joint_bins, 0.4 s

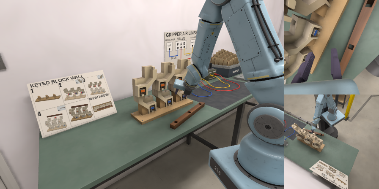R joints 67 21 -13 138 8 -15 -137, 131 -435 128, 2 -57 -82, -85 42 -32, 42. Torso joints 498. Camera 479 292 455, -13 -92 -37, -98 17 -8

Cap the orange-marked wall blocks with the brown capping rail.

155 138 142 112 115 187 131 150 128
